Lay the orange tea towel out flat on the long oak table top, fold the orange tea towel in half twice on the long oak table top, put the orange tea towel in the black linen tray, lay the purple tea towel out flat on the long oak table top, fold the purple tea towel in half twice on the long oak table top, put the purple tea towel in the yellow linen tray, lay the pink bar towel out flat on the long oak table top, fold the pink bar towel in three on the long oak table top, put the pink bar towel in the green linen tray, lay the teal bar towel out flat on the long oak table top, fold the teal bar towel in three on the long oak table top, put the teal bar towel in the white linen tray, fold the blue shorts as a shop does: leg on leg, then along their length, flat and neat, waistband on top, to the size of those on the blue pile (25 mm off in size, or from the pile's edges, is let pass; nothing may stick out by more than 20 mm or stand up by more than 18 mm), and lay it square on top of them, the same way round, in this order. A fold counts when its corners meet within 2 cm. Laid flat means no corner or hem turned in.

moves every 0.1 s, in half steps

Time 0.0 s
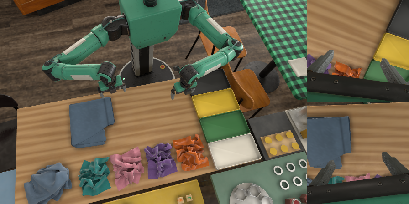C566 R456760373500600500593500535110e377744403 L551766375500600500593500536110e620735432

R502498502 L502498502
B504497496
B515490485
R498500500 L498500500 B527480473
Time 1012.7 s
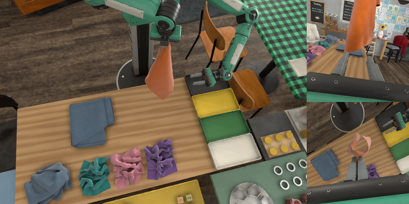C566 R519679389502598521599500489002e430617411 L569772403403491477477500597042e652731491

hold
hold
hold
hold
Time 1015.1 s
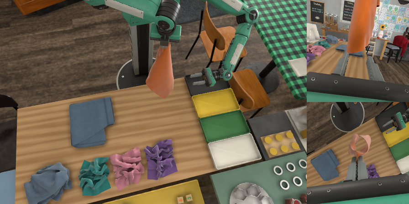C566 R519679389502598521599500489002e430617411 L569772403403491477477500597042e652731491

hold
hold
hold
hold
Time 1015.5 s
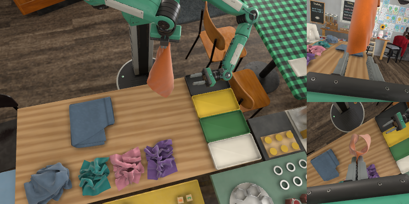C566 R519679389502598521599500489002e430617411 L569772403403491477477500597042e652731491

hold
hold
hold
hold
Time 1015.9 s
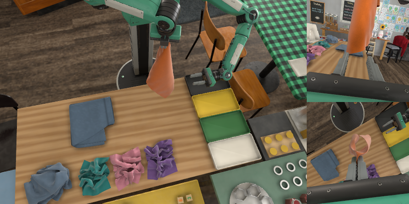C566 R519679389502598521599500489002e430617411 L569772403403491477477500597042e652731491

hold
hold
hold
hold
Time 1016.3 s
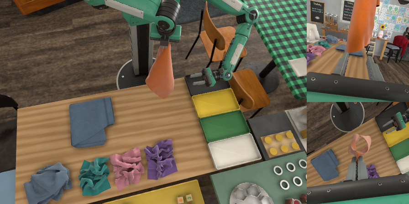C566 R519679389502598521599500489002e430617411 L569772403403491477477500597042e652731491

hold
hold
hold
hold
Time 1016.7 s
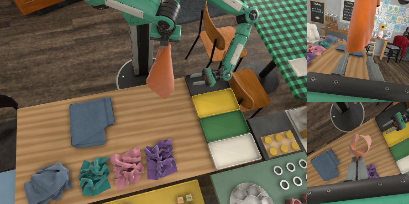C566 R519679389502598521599500489002e430617411 L569772403403491477477500597042e652731491

hold
hold
hold
hold
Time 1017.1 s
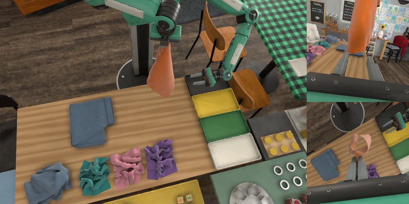C566 R519679389502598521599500489002e430617411 L569772403403491477477500597042e652731491

hold
hold
hold
hold
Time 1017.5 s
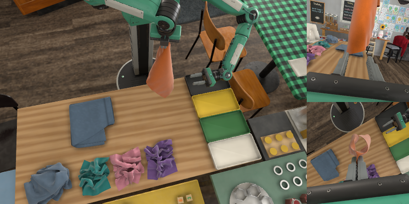C566 R519679389502598521599500489002e430617411 L569772403403491477477500597042e652731491

hold
hold
hold
hold
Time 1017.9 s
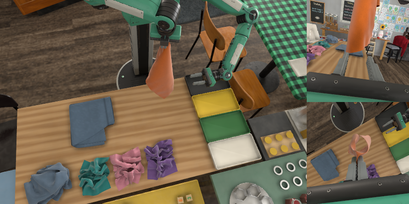C566 R519679389502598521599500489002e430617411 L569772403403491477477500597042e652731491

hold
hold
hold
hold
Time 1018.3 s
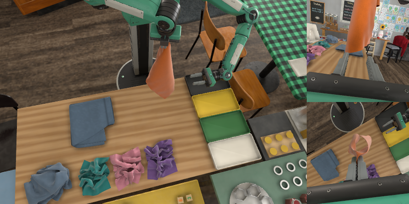C566 R519679389502598521599500489002e430617411 L569772403403491477477500597042e652731491

hold
hold
hold
hold
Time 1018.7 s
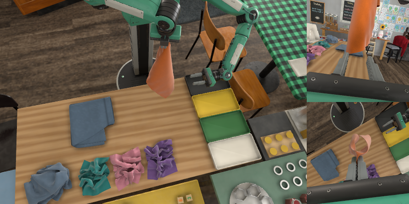C566 R519679389502598521599500489002e430617411 L569772403403491477477500597042e652731491

hold
hold
hold
R496498502498502500500
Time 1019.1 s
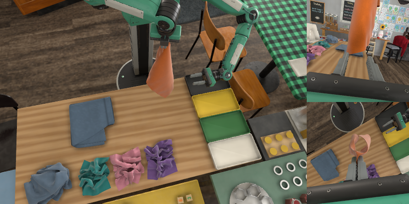C566 R519679389503598521599500489002e430617411 L569772403403491477477500597042e652731491

R496498502498512500500 L496498502500498502500
R496498502500522500500 L496500502500494502500
R498498504500526500500 L496500504500494502500
R498498504500526500500 L496498504500494502500
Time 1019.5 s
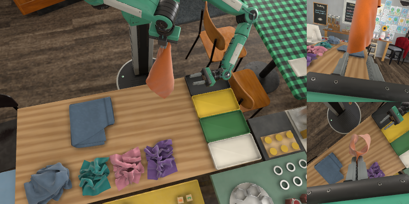C566 R519679389505598520596500473002e429616413 L568772403404490474474500596042e652732492

R498498502500528500500e501490512 L496498504500494502500
R496498500500528500500e501488512 L496500504498492502500
R498498502500528500500e499490512 L496500502498492502500
R496496502500528500500e497492510 L494500501500494502500
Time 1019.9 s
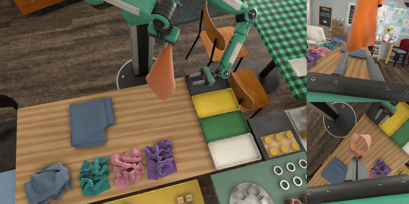C566 R519679389509598519589500454002e428613416 L568773403406488469469500595042e652732494

R496498502500528500500e497492512 L494500503500494502500
R498498502500526498500 L494498503500494502500
R498498504500526498500e494500501 L496500504498494502500
R496498504500528500500e489506493 L496500502498494502500
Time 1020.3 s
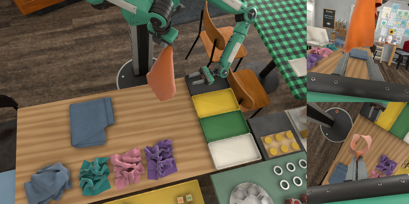C566 R519678389513598517578500437002e427612418 L567773404407486465464500593042e652733496

R496500502500528500500e492504497 L496500502500494502500
R498500502500528500500e496498504 L496500502500494502500
R498500502500528500500e494502499 L496500504500494502500
R498498502498528500500e490506495 L496500504498492502500
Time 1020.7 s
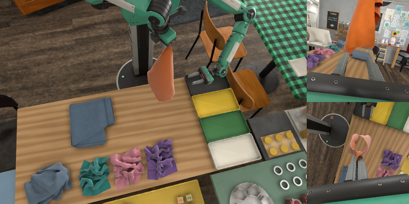C566 R519679389516598513563500422002e425612418 L567773404409485461460500592042e651734498

R496498502498526500500
R494498501500526500500 L496498502500494500500
R496498502500528500500e494500501 L496498502500492502500
R498498502500528500500e491506493 L496500504500492502500
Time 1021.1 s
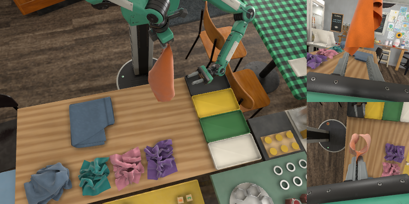C566 R519679389518598509545500411002e423611419 L567774404412483456455500589042e651736500

R496498502500528500500e494504497 L494500503500494502500
R496498502500528498500e494504497 L494500501498494502500
R498498502500526498500e492506495 L490502499498494502500
R498498502500526500500e498500500 L486502495500494502500
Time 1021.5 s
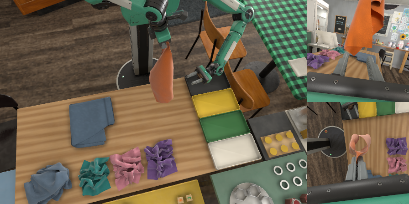C566 R519679389520598506527500404002e421612419 L565774403414482452451500587042e650737501

R496498502500528500500e503494506 L485502492500494502500
R498498504500528500500e500498504 L487502493498494502500
R498498504500526500500e496504496 L487502491498494500500
R496498502500526500500e498502498 L487502491498494500500
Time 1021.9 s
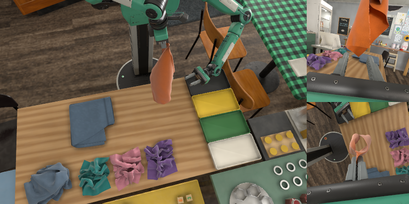C566 R519679389521598502506500400002e420611420 L563775401416481449448500585042e648740501

R496498500500528500500e498500498 L485502490500494502500
R498498502500528500500e498504496 L485504490500494502500
R498498502500526500500e502500500 L487504491498494502500
R496498502500526500500e505494509 L487502491498494502500
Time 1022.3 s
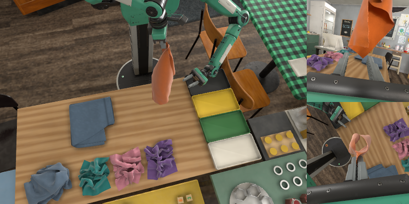C566 R519679389521598498486501401002e420611420 L560776399419479445444500583042e646744501

R498498504498528500500e504496504 L487502491500494500500
R498498504498528500500e500502496 L485502492500494500500
R496498502500526500500e502500498 L485502492498494502500
R496498502500526500500e502500498 L485502490498494502500
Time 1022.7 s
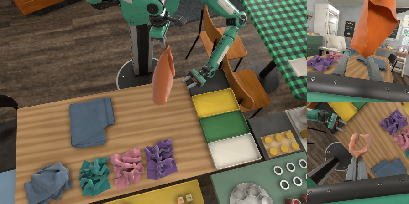C566 R519679389519598493466500406002e420610421 L557777397422478442440500580042e644748500

R498498502500528500500e503504494 L487502489500494502500
R498498502500528500500 L487502491500494502500
R496500502500526500500 L487504491498494500500
R496498504500526500500e506496503 L487504491498494500500
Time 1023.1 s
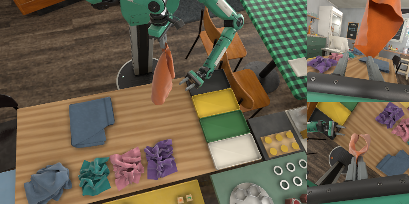C566 R519679389518598490448500415002e421610422 L555778394425477439437500578042e641751500

R498498504500528500500e503504492 L485502492500494502500
R498500502500528500500 L487502491500494502500e482522502
R496500502500526500500 L487502491498494502500e477526506
R496498504498526500500e506496503 L487502493498494502500e475528506
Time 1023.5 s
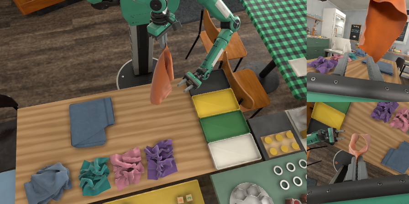C566 R518679389515598487432500427002e422608423 L552779392428475436434500575042e637756501

R498498504498528500500e503506492 L486502495500494502500e477526506
R498498502500526500500 L487502493500494500500e477524506
R496498500500516500500
hold
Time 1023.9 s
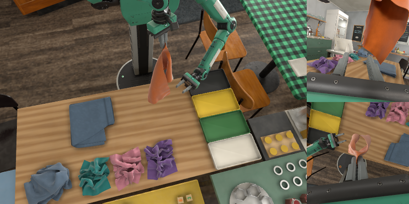C566 R518679389513598484422500438002e423608423 L551779390430474433431500573042e633760502

hold
hold
hold
hold
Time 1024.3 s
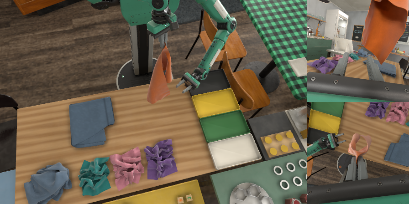C566 R518679389513598484422500438002e423608424 L551779391430475433431500573042e633760502

hold
hold
hold
hold
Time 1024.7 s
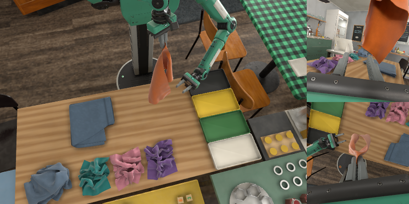C566 R518679389513598484422500438002e423608424 L551779391430475434431500573042e633760502

hold
hold
hold
hold
hold
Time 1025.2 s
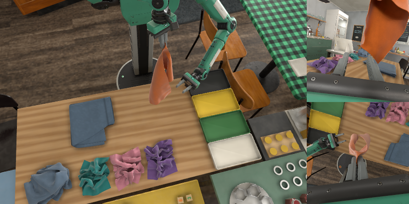C566 R518679389513598484422500438002e423608424 L551779391430475434431500573042e633760502

hold
hold
hold
hold
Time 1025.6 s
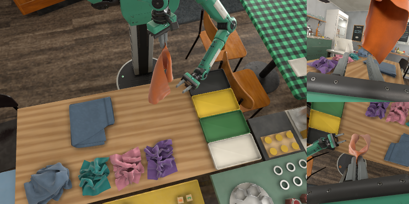C566 R518679389513598484422500438002e423608424 L551779391430475434431500573042e633760502

hold
hold
hold
hold
hold
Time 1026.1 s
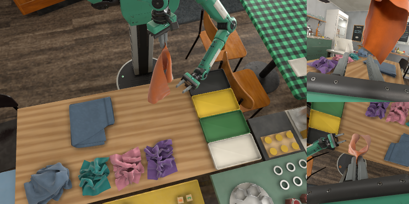C566 R518679389513598484422500438002e423608424 L551779391430475434431500573042e633760502

hold
hold
hold
hold
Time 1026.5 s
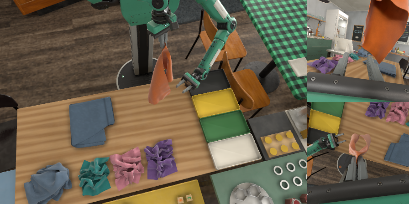C566 R518679389513598484422500438002e423608424 L551779391430475434431500573042e633760502

hold
hold
hold
hold
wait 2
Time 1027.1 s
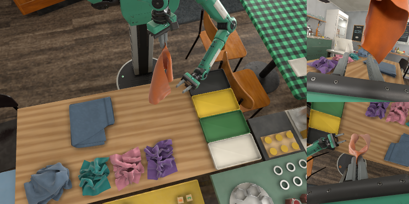C566 R518679389513598484422500438002e423608424 L551779391430475434431500573042e633760502

hold
hold
hold
hold
